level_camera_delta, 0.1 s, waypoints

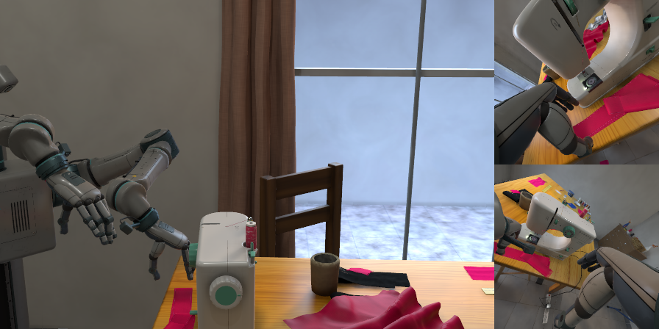R -325 459 1158, 0 100 0, 94 0 -35, 93, tips 15 -10 122, 21 103 119, 4 105 123, -13 105 119, -28 101 98. L -176 638 1333, 0 100 0, -100 0 -5, 64, tips 15 -8 122, 21 -87 123, 4 -87 123, -12 -88 120, -28 -89 104. Camera 1488, 0 26 96, 100 0 0

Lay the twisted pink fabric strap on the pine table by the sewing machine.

R500500500 L504510523500500500501t500500500i500500499m500501500r500500500l500500500
